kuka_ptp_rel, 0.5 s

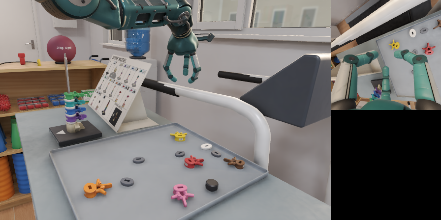R joints -6 58 39 38 -48 135, 765 151 1103, 28 21 -94, -74 -58 -35, 44, tips 0 -29 152, 27 15 152, -27 15 152. Torso joints 814. Base. Camera 272 -439 1231, 55 77 -31, 82 -57 4

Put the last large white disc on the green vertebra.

PTP_REL {A1 0.02, A2 0.13, A3 0.25, A4 -0.20, A5 -0.31, A6 0.30}
GRIP(29.3)
SET_thumb({thumb_x 0.0, thumb_y 6.2, thumb_z 0.0})
SET_index({index_x -5.4, index_y -3.1, index_z 0.0})
SET_middle({middle_x 5.5, middle_y -3.1, middle_z 0.0})
SET_torso({t1 -13.9})
